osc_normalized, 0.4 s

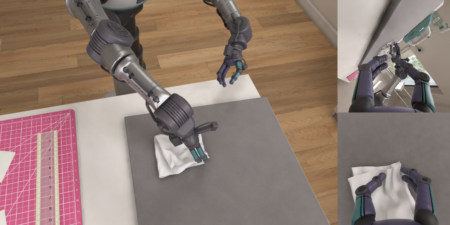R 496 -346 884, 37 20 -91, 67 -74 10, 25, tips 0 -19 96, 8 17 97, -8 18 97. L 466 -133 921, 23 -93 -29, 74 -3 67, 18, tips 0 15 96, 8 -14 97, -8 -14 97. Camera 583 -679 1510, -28 51 -82, 85 52 3

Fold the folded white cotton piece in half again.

[-0.003, 0.005, -0.041, 0.026, -0.007, -0.001, 0.40, 0.000, 0.000, 0.000, 0.000, 0.000, 0.000, 0.000, 0.000, 0.000, 0.000, 0.000, 0.000, 0.000, 0.000, 0.000, 0.57, 0.000, 0.000, 0.000, 0.000, 0.000, 0.000, 0.000, 0.000, 0.000]
